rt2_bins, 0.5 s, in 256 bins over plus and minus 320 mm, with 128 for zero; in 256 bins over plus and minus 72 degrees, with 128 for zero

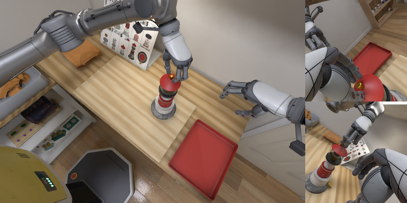R 644 -350 1130, 8 27 -96, 28 92 28, 56, tips 13 15 134, 26 86 135, 6 87 135, -11 43 71. L 627 -125 1119, 0 -2 -100, 26 97 -2, 25, tips 15 -30 134, 26 -71 135, 7 -71 135, -11 -44 70. Base. Camera 324 -247 1537, 36 24 -90, 60 -80 3

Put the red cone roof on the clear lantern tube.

0 128 128 128 128 128 128 118 128 128 128 128 128 128 128 128 128 128 128 128 114 157 138 128 128 128 184 128 128 128 128 128 128 128 128 128 128 128 128 128 128 128
